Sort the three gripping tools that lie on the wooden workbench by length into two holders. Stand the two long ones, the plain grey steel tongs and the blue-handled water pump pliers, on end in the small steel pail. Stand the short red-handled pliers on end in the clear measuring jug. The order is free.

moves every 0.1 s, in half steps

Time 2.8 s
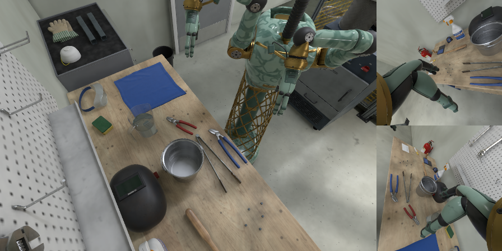C558 R500620411500600500475500403081t513490603i518589604m503589605e555590428 L571635356500600500525500597080t513510603i518411604m503411605e633601382

R503500502 L503500502
Rm500499500
Ri498500500m500484499
Ri496500500m500463488
Ri496500500m501453468
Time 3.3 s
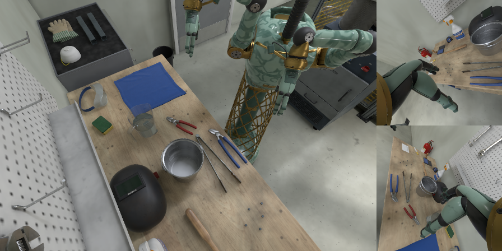C558 R500620411500600500475500403074t513490603i515589604m503563600e555590428 L570635356500600500525500597080t513510603i518411604m503411605e633601382

Ri497500500m502464463
Rm501483472
hold
Rm500498494
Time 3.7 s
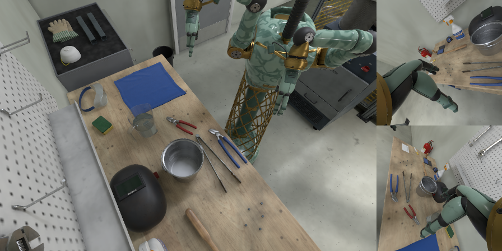C558 R500620411500600500475500403061t513489603i513589604m505537567e555590428 L571635356500600500525500597080t513510603i518411604m503411605e633601382

Rm500500496
L525504497
L561510490
L588514481
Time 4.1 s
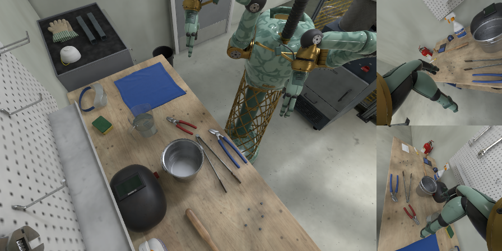C558 R500620411500600500475500403061t513489603i513589604m505537563e555590428 L576636354500600500525500597080t513510603i518411604m503411605e639601381

L598516477
L595516478
L588516481
L562512488
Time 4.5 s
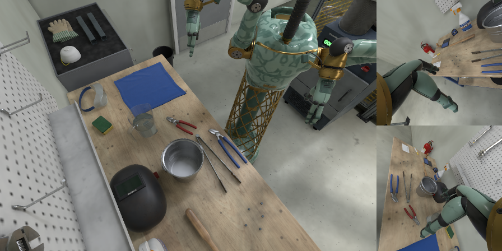C558 R501620411500600500475500403061t513489603i513589604m505537563e555590428 L597640349499600500525500597080t513510603i518411604m503411605e658605380

L525506497
hold
hold
hold
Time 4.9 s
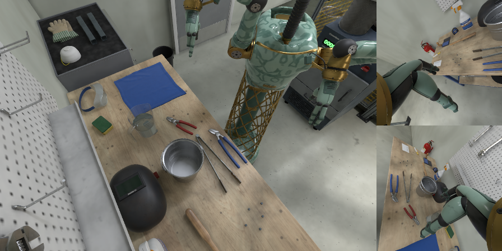C558 R500620411500600500475500403061t513489603i513589604m505537563e555590428 L600640348500600500525500597080t513510603i518411604m503411605e661606380

hold
hold
L508498503
hold
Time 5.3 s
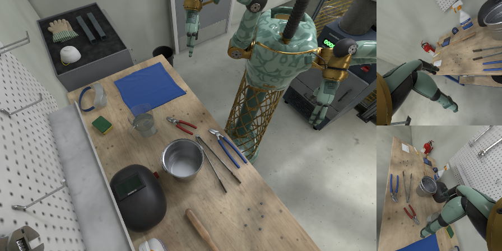C558 R501620411500600500475500403061t513489603i513589604m505537563e555590428 L600640348500600500525500597080t513510603i518411604m503411605e661606380

hold
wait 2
R502500501
R504502491499494502500
R506506473499486502500
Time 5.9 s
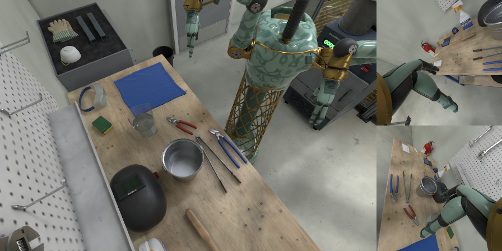C558 R501620410500600500477500403061t513489603i513589604m505537563e555590428 L600640349500600500525500597080t513510603i518411604m503411605e661606380

R510510454497476501500
R516516434494468501500e491508473
R523524420493460500500e491510463
R533530405489452498500e490512460
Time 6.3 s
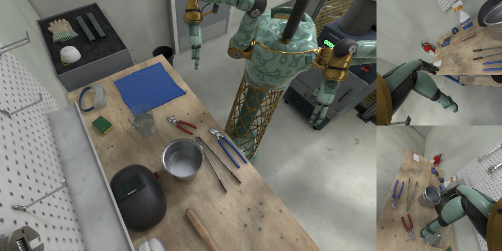C558 R504624396500600497500497400061t513489603i513589604m505537563e553591422 L600640349500600500525500597080t513510603i518411604m503411605e661607380

R545540393483446496500e488516456
R561550387479442491500e488522452
R576556385475438487500e487528446 L502500504
R592562386468438479500e485534443
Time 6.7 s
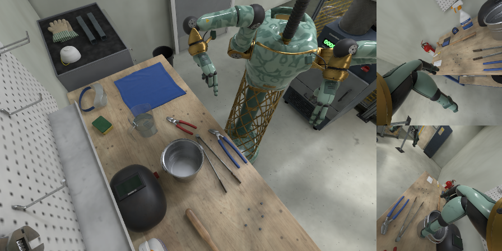C558 R516634370510598485542483411061t513489603i513589604m505537563e551596412 L600640348500600500525500597080t513510603i518411604m503411605e661606380

R606568390461442472500e486540441
R617568399456450465500e486546441
R624566414454458456500e487552442
R627560425451470450500e487560442
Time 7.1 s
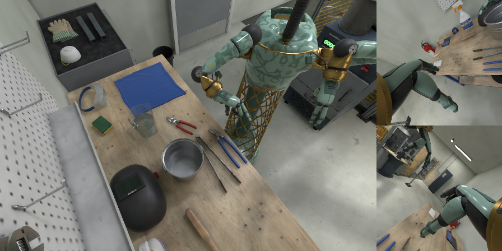C558 R542649346543584467562446443061t513489603i513589604m505537563e549605400 L600640348500600500525500597080t513510603i518411604m503411605e661606380

R622554436450486444500
R609544444450506441500
R582534443451530443500
R546528439459554450500
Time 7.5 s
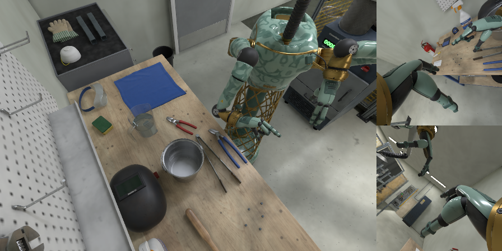C558 R566658331568542440530409470061t513489603i513589604m505537563e547619390 L600640348500600500525500597080t513510603i518411604m503411605e661606380

R515532440470572457500e490570472
R489550450489584462500e485568479
R471572464511590469500e490570482
R461596482531592475500e494568487
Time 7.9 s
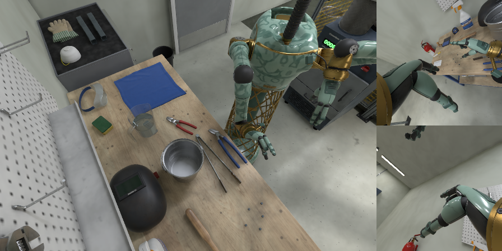C558 R564668318528520406486404475061t513489603i513589604m505537563e545634385 L601640348500600500525500597080t513510603i518411604m503411605e661606380

R457610503548588481500e495558492
R448598514557580485500e491544496
R438572515559572486500e483522501
R436556518560564484500e479508503
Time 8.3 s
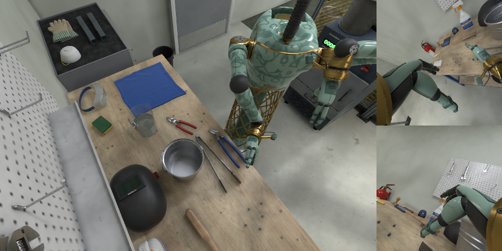C558 R552690319476556420453422459061t513489603i513589604m505537563e543643384 L601640348500600500525500597080t513510603i518411604m503411605e661606380

R452552526562552481500e479508503
R471548534561538475500e479508503
R489542536554528471500e481506504
R503534535549520468500
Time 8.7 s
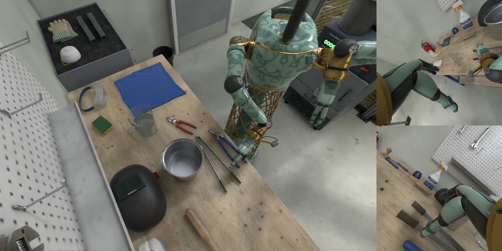C558 R545702326471588463427454449061t513489603i513589604m505537563e538644384 L600640348500600500525500597080t513510603i518411604m503411605e661606380

R512526534544514469500
R518518528537508469500 L500500504
R520512525530504472500
R519508519521502478500
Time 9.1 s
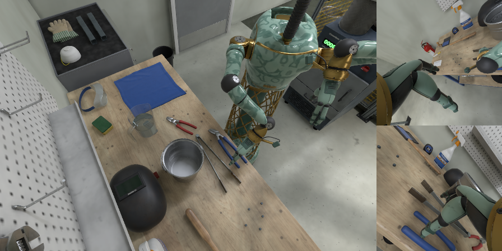C558 R549707333491599492417488446061t513489603i513589604m505537563e535643385 L601640348500600500525500597080t513510603i518411604m503411605e661606380

R515504514515502484500
R510500511509500489500
hold
R500500504501500498500
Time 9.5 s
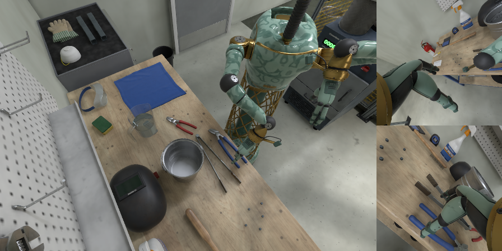C558 R552707335500600500416500446061t513489603i513589604m505537563e535643385 L600640348500600500525500597080t513510603i518411604m503411605e661606380

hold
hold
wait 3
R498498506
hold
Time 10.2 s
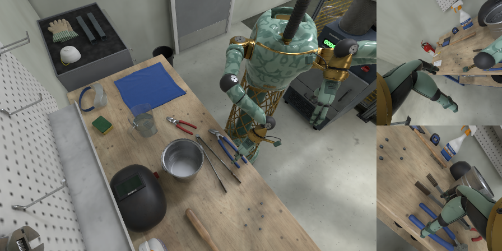C558 R552707335500600500416500446061t513489603i513589604m505537563e534643386 L600640348500600500525500597080t513510603i518411604m503411605e661606380

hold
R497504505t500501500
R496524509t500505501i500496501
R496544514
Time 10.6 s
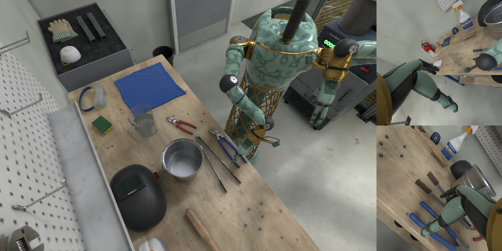C558 R551711336500600500416500446057t513492604i513587605m505537563e534644386 L601640348500600500525500597080t513510603i518411604m503411605e661606380

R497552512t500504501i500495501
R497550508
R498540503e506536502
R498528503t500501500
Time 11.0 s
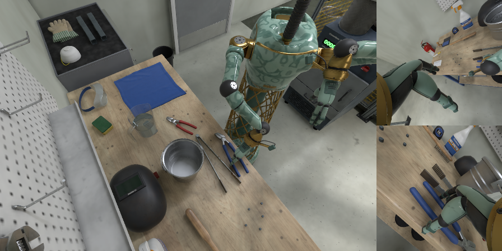C558 R551721337500600500416500446053t513495605i513584605m505537563e535651385 L600640348500600500525500597080t513510603i518411604m503411605e661606380

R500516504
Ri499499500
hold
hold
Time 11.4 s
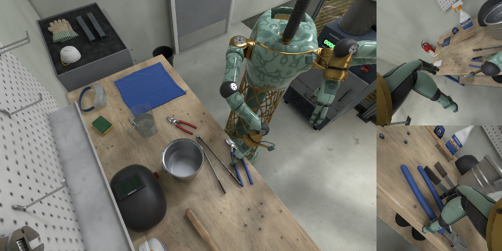C558 R551722337500600500416500446052t513496604i512583605m505537563e536652386 L600640349500600500525500597080t513510603i518411604m503411605e661606380

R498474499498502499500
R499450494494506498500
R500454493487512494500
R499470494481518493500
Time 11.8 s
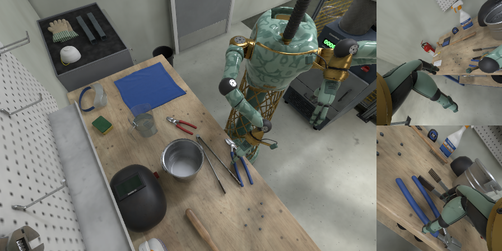C558 R551714335503600493412499452052t513496604i512583605m505537563e534648386 L601640348500600500525500597080t513510603i518411604m503411605e661606380

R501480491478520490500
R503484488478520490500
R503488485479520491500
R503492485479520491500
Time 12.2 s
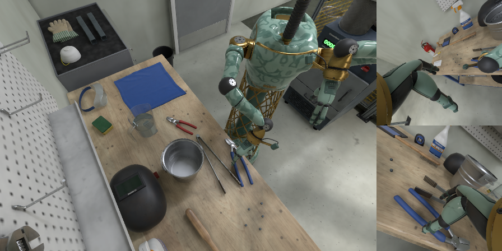C558 R552711331507597476406499467052t513496604i512583605m505537563e534647386 L600640348500600500525500597080t513510603i518411604m503411605e661606380

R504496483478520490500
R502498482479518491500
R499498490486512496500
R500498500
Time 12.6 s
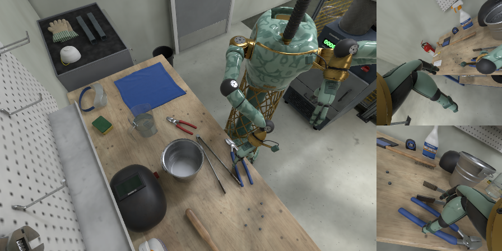C558 R552710327508593464403500477052t513496604i512583605m505537563e536649385 L601640348500600500525500597080t513510603i518411604m503411605e661606380

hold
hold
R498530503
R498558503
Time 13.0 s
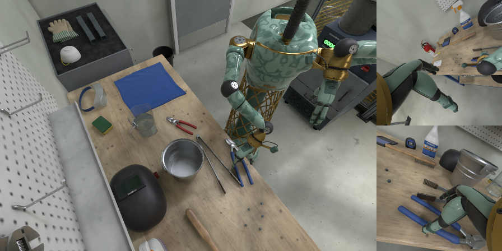C558 R552715327508593464403500477052t513496604i512583605m505537563e536651385 L601640349500600500525500597080t513510603i518411604m503411605e661606380

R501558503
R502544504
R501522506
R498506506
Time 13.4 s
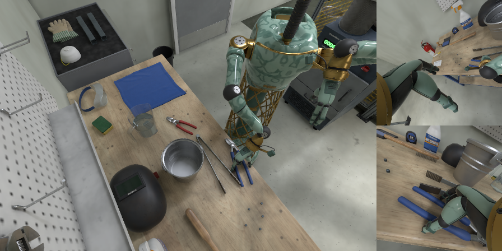C558 R553722327508593463403500477052t514495604i512583605m505537563e539657385 L601640348500600500525500597080t513510603i518411604m503411605e661606380

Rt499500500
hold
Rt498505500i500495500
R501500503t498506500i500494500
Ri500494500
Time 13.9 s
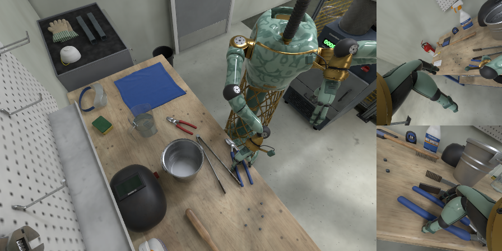C558 R553722327508593463403500477049t514497604i512580605m505537563e539657385 L601640349500600500525500597080t513510603i518411604m503411605e661606380

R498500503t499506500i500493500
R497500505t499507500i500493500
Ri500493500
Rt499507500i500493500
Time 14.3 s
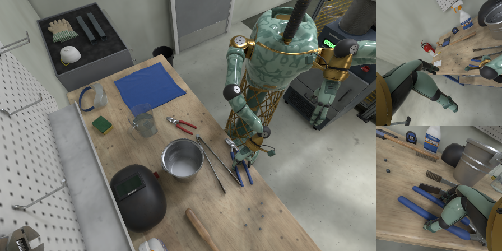C558 R553722327508593463403500477041t514501604i513574605m505537563e539657385 L601640348500600500525500597080t513510603i518411604m503411605e661606380

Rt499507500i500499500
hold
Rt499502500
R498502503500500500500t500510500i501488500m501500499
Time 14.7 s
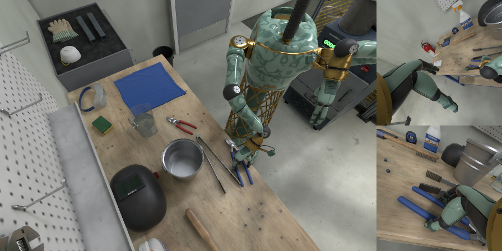C558 R553722327508593463403500477038t514505604i513573605m505537563e539657385 L601640348500600500525500597080t513510603i518411604m503411605e661606380

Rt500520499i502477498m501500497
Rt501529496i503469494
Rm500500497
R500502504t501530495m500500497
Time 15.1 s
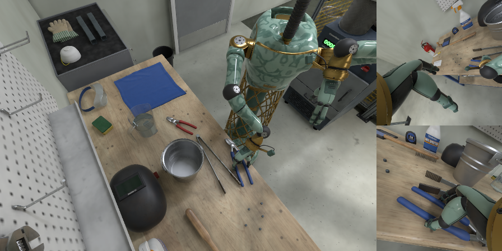C558 R553722327508593463403500477035t514506604i513570605m506537559e539657385 L600640349500600500525500597080t513510603i518411604m503411605e661606380

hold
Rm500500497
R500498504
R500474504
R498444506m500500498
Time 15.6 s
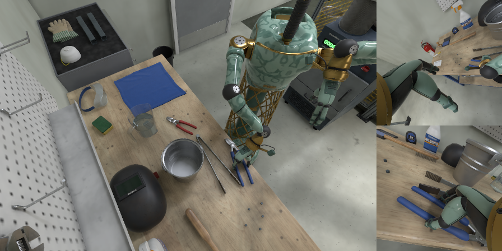C558 R553720327508593464403500477035t513506605i513570605m506537556e538655385 L600640348500600500525500597080t513510603i518411604m503411605e661606380

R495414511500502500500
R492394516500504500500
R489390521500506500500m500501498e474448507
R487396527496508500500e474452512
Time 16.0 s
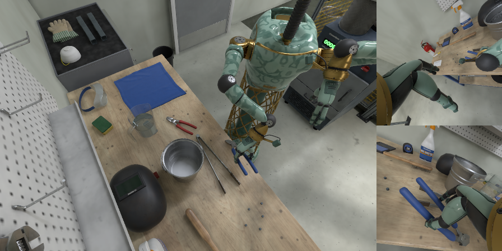C558 R551699330508593463402500480035t513506605i513570605m506537554e532643386 L601640348500600500525500597080t513510603i518411604m503411605e662606380

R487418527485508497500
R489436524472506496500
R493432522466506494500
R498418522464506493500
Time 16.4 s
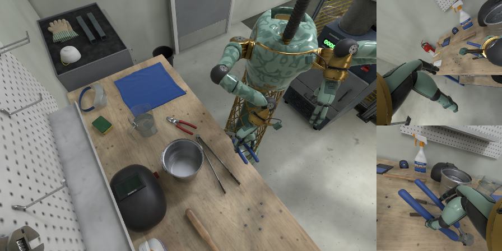C558 R549683334508584446401500485035t513506605i513570605m506538553e525634391 L600640348500600500525500597080t513510603i518411604m503411605e661606380

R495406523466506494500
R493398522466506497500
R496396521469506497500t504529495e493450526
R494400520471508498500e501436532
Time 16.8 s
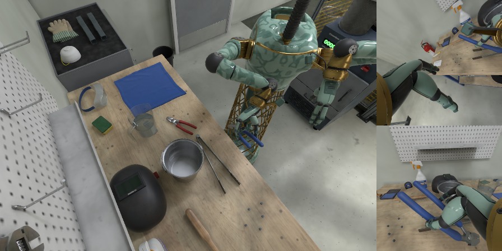C558 R548661337508567426401500489035t512506605i513570605m506538553e521624397 L600640349500600500525500597080t513510603i518411604m503411605e661606380

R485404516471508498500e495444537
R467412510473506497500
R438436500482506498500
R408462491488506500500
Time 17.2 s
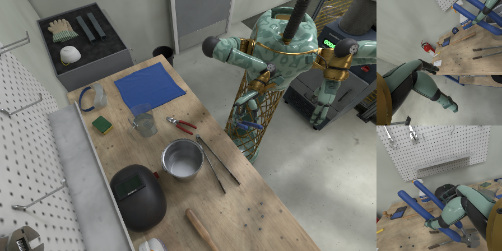C558 R543644339506553415400500493035t514506605i513570605m506538553e516616406 L601640349500600500525500597080t513510603i518411604m503411605e661606380

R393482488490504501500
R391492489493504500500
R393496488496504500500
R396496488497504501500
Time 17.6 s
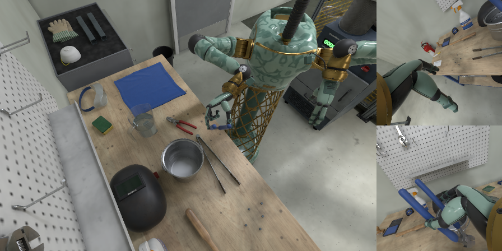C558 R519640335504548412400501496035t514506605i513570605m506538553e505622417 L600640348500600500525500597080t513510603i518411604m503411605e661606380

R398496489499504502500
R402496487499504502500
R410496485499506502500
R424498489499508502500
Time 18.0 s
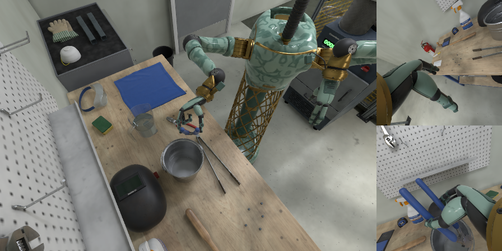C558 R496640332501547412400501499035t514506605i513570605m506538553e500626423 L600640349500600500525500597080t513510603i518411604m503411605e662606380

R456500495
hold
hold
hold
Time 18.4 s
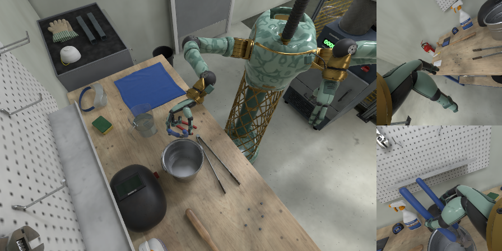C558 R487640330499547412400500502035t514506605i513570605m506538553e500627423 L600640348500600500525500597080t513510603i518411604m503411605e662607380

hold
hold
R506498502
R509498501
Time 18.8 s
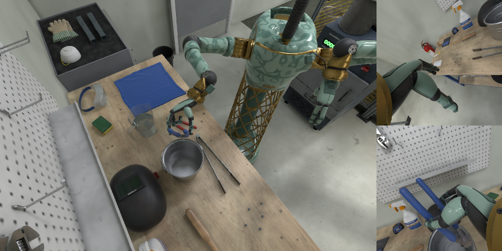C558 R488640330499547412400500502035t514506605i513570605m506538553e500627423 L600640349500600500525500597080t513510603i518411604m503411605e662606380

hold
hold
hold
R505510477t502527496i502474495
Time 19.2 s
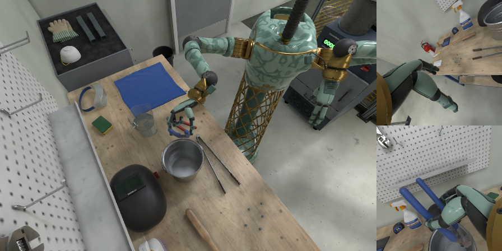C558 R488640330499547412400500502035t514506605i513570605m506538553e500627422 L600640348500600500525500597080t513510603i518411604m503411605e662606380

R505526451t502524497i502477496e521510442
R505546448t502521498i502479497
R505560463t502520498i502481497
R505556482t501519498i501482498
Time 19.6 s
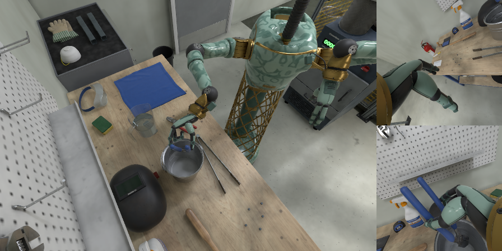C558 R488650319499547412400500502036t514506605i512570605m506538553e503630413 L600640348500600500525500597080t513510603i518411604m503411605e662606380

R506544499t501518498i501483498
R506524506i502484498
Rt501516499
hold
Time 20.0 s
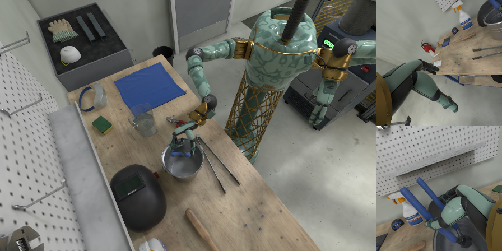C558 R489656319499546411400500502036t514506604i512570605m506538553e503632412 L600640349500600500525500597080t513510603i518411604m503411605e662606380

Ri502484498
hold
Rt502516499i501485499
R502518501t502515499i501486499
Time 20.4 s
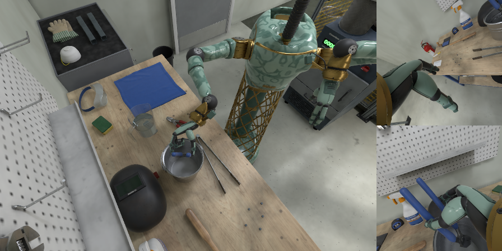C558 R489656318499547412400500502036t513505605i512570605m506538553e503632412 L600640348500600500525500597080t513510603i518411604m503411605e662606380

R499552494497500501500t502514499i501487499
R499578490
R501588491496500500500t501513499i501488499
R502580494496500500500
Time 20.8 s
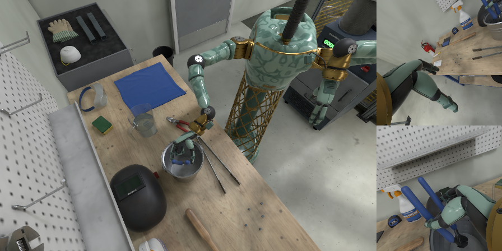C558 R488672316499544410400500502036t514505604i512570605m506538553e504639408 L600640349500600500525500597080t513510603i518411604m503411605e662606380

R502564497497500501500
R503546499497500501500t501512500
R503532502
R504518505
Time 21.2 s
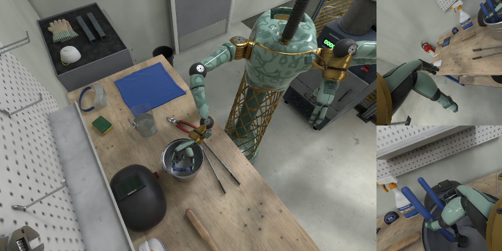C558 R488683314499542409400500501036t513505604i511570605m506538553e506646405 L600640348500600500525500597080t513510603i518411604m503411605e662606380

R504506505500500500500
hold
R502500504
hold
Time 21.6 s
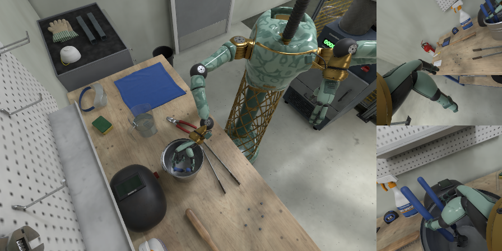C558 R488684314499542409400500501036t514505605i512570605m506538553e506646405 L600640349500600500525500597080t513510603i518411604m503411605e661606380

Rt500506500i501494500
R501500503t499500500i499500500
Rt500499500i500502500
Rt500498500i500503500
